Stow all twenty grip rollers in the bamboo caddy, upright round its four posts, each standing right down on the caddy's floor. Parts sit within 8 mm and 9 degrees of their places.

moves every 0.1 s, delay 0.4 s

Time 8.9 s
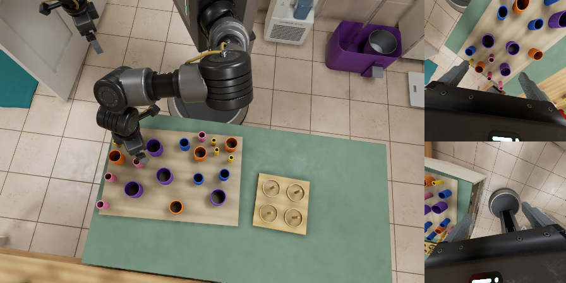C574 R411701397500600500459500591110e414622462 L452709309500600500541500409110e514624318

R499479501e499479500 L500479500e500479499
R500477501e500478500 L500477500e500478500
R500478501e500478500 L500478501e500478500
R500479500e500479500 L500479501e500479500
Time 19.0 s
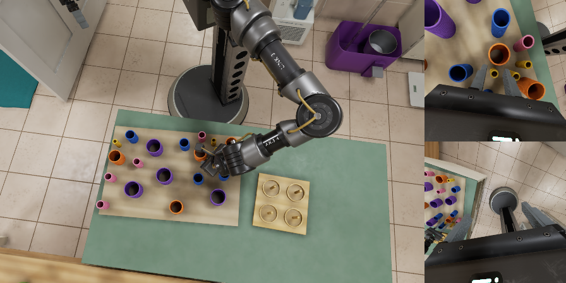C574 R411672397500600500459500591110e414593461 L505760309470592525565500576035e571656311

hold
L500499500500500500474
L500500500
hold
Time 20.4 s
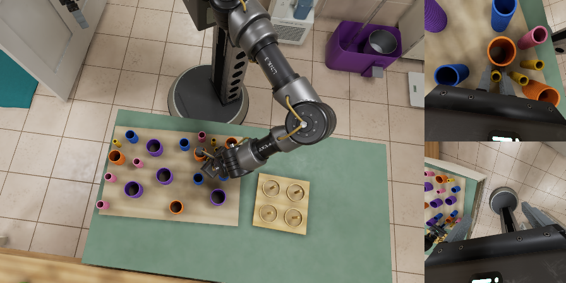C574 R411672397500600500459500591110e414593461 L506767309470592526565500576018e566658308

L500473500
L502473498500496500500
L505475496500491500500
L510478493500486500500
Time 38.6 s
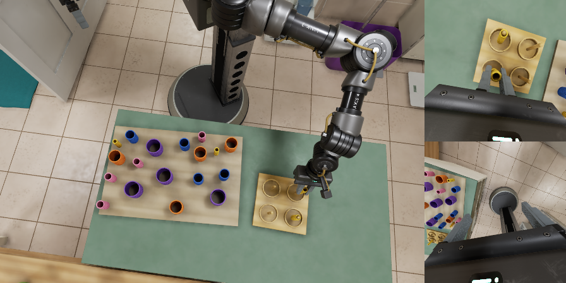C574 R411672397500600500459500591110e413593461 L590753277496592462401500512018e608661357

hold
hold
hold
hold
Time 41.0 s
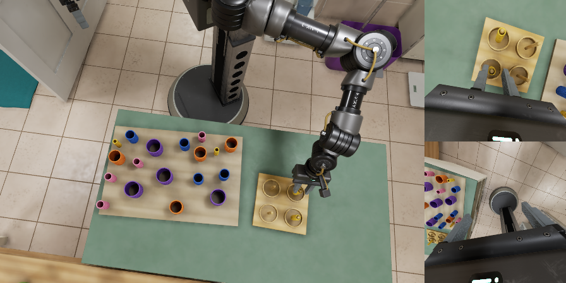C574 R411672397500600500459500591110e414593461 L588751278495592461401500512030e608660358

L468501515500519500500
L468501516501520500500
L469501516501520501500e499501497
L469501516500519501500
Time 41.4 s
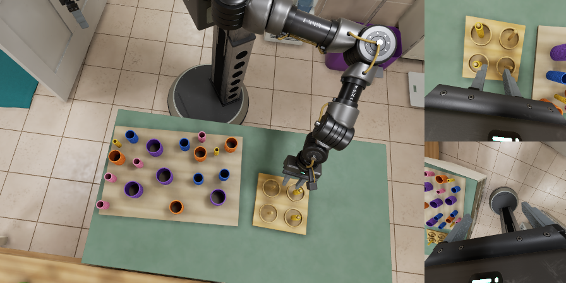C574 R411672397500600500459500591110e413593461 L577747283489592463405500530035e609657360

L469501516500519501500
L469500516500519500500
L469500515500519500500
L468501516500520500500
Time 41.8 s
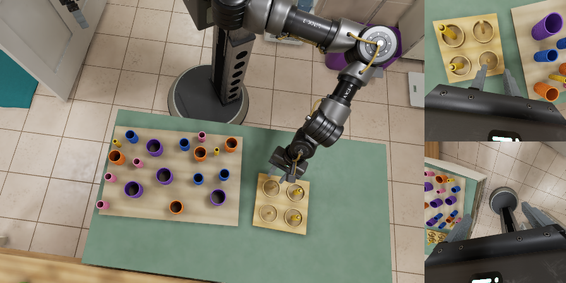C574 R411672397500600500459500591110e413593461 L564747290479592468417500555035e609656359

L469501516500520500500e495504488
L470501516500519500500e494502487
L469500516500519501500e493502484
L470501517501519501500e491501481
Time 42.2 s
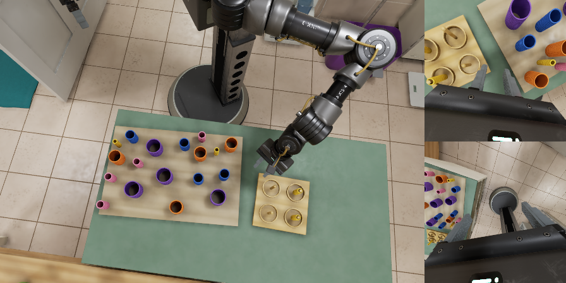C574 R411672397500600500459500591110e414593461 L551748296471592475435500576035e608656356

L470502517501519500500e490502480
L470504516500519500500
L470506516500519500500
L471508516500520500500
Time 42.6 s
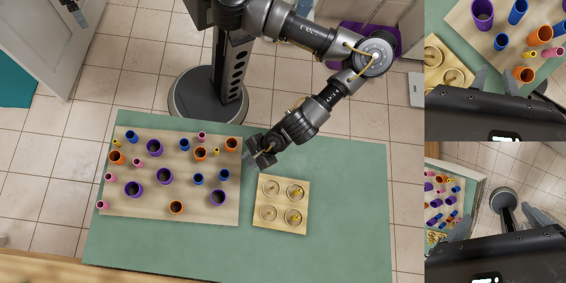C574 R411672397500600500459500591110e414593461 L538748303465592483458500591035e605657350

L472509516500520500500
L475509514500519501500
L478508513500518501500e483508479
L484507510500516500500
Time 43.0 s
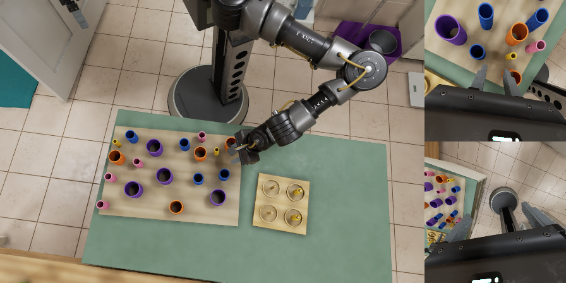C574 R411672397500600500459500591110e414593461 L526750310462592494484500599035e600658341

L489505507500513500500
L495503504500507500500
hold
hold
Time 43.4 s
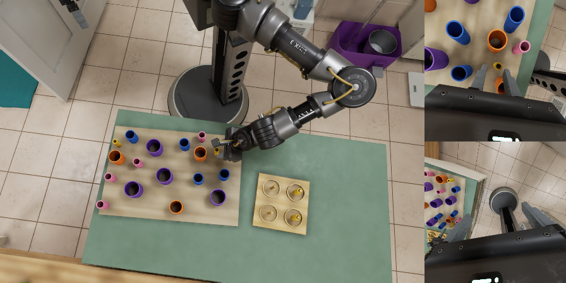C574 R411672397500600500459500591110e414593461 L515754316461592505511500599035e593660332

L500499500500500500500
hold
L500507500
L500520501
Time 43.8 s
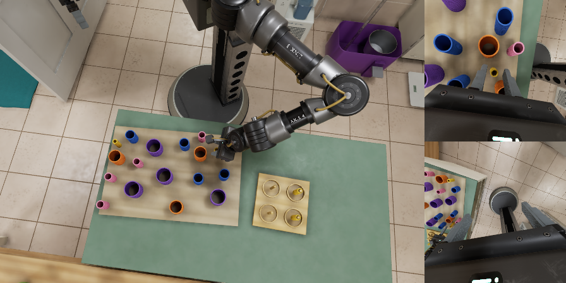C574 R411672397500600500459500591110e413593461 L512755318462592509523500597035e590660328

L500528501
L500527500e491511492
L501519500e495509496
L500508500e498506499
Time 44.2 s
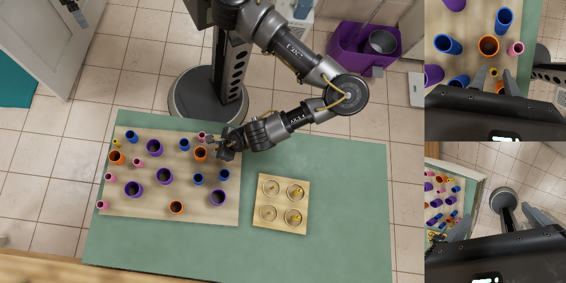C574 R411672397500600500459500591110e413593461 L512756318462592509524500597035e590661327

Le500501500
hold
L500500501500500500474
L500500500
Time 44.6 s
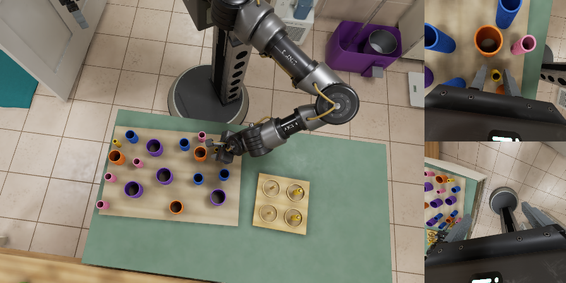C574 R411672397500600500459500591110e413593461 L512766318462592509524500597035e586664324

hold
hold
hold
hold
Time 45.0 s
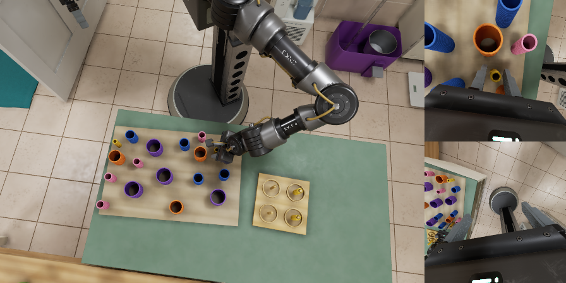C574 R411672397500600500459500591110e413593461 L512767318462592509523500597034e586665324

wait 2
L500491500
L500481500
L500473501
L500468501e510491510
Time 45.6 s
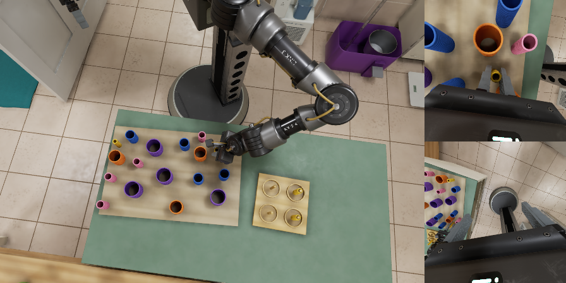C574 R411672397500600500459500591110e413593461 L512767318462592509523500597018e586665324

L502465498500495500500
L505465493500490500500
L512470486501485500500
L518478478501482500500
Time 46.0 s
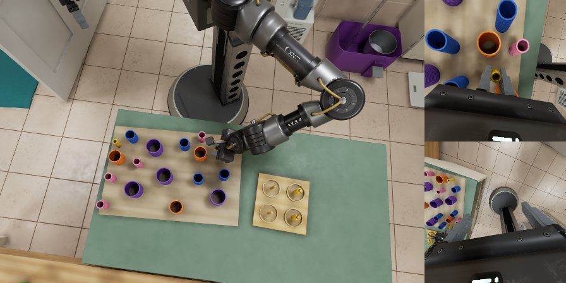C574 R411672397500600500459500591110e413593461 L513759318462592509523500597018e588662326

L522487472500481500500e513497518
L524494469500481500500e511502515
L525498468500480500500
L526500468500480500500
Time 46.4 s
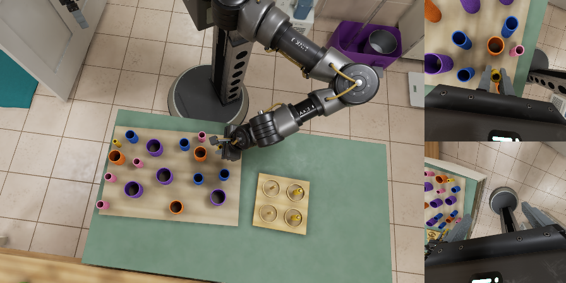C574 R411672397500600500459500591110e414593461 L516745314461592503508500600018e594657332

L526501469499480499500
L526501469499480499500
L526500469500480500500e503504504
L527500469500480500500e502505503
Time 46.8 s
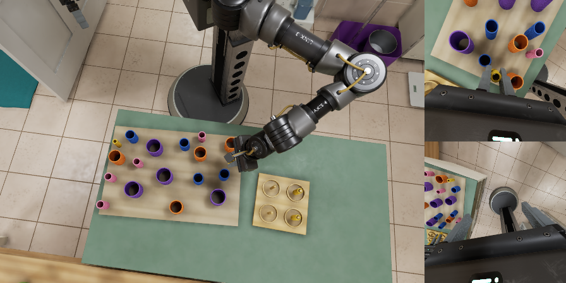C574 R411672397500600500459500591110e414593461 L526743301461592493480499598018e599656339

L526501469499480500500e501503501
L527501469499480499500e499502498
L526501470500481499500e498504497
L526500470500481500500e497503495
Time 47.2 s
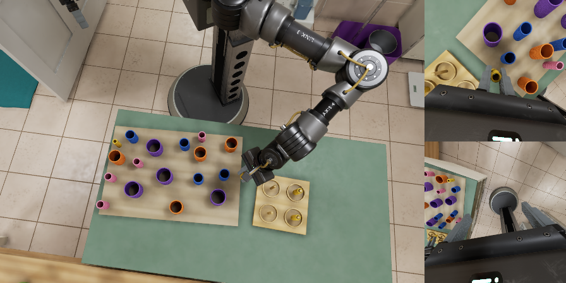C574 R411672397500600500459500591110e414593461 L536743288465592483453499588018e600656341

L527500470500480500500e497503496
L527500470499480499500e496504494
L525501472499480499500
L522500476500481500500
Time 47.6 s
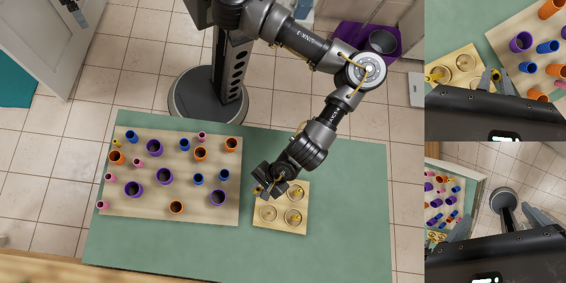C574 R411672397500600500459500591110e413593461 L547744275472592474431499572018e600658341

L517500482500483500500
L511500487500487499500
L505499494499493499500
L502499498
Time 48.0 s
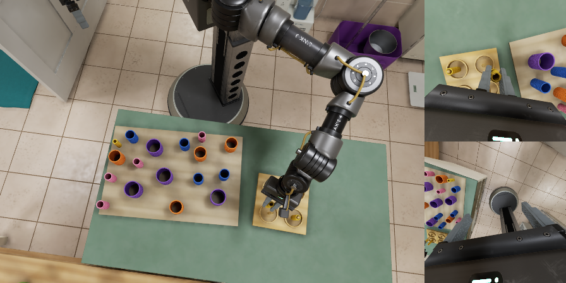C574 R411672397500600500459500591110e414593461 L558744263480592467413499550018e598659338

hold
L500500501500500500500
hold
L500503500
